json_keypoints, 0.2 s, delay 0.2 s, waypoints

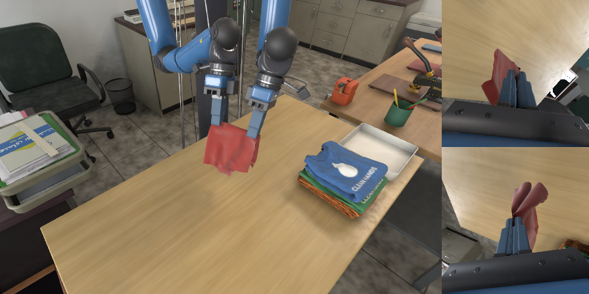R 445 14 235, 39 -10 -92, -79 48 -39, 3. L 499 108 234, 31 -24 -92, 82 -42 39, 7. Base. Camera 1023 4 650, -75 3 -66, 3 100 0
{"right": {"points": [398.6, 26.1, 345.4, 454.1, 8.1, 239.9, 436.0, 19.1, 231.1]}, "left": {"points": [462.0, 136.8, 344.2, 510.6, 102.1, 239.2, 488.4, 113.5, 228.7]}, "base": [0.0, 0.0, 0.000]}

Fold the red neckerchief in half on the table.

{"right": {"points": [461.4, 12.5, 368.7, 516.3, -4.8, 262.9, 500.5, 4.7, 255.0]}, "left": {"points": [514.7, 125.3, 366.3, 566.8, 92.0, 262.7, 546.4, 101.6, 252.4]}}
